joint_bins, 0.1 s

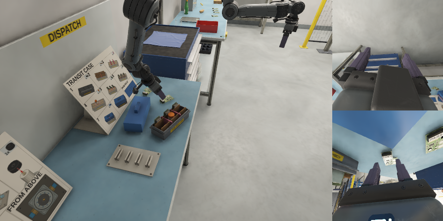R joints 3 66 -120 91 39 2 23, -36 -336 59, 21 46 -86, -91 41 0, 45. L joints 7 3 13 93 9 -101 -21, 461 363 211, 0 0 -100, 0 -100 0, 94. Torso joints 732. Base. Camera 461 -1116 708, -39 66 -64, 86 50 -1

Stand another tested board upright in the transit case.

128 127 128 128 128 128 128 122 128 128 128 128 128 128 128 255 128 128 128 128
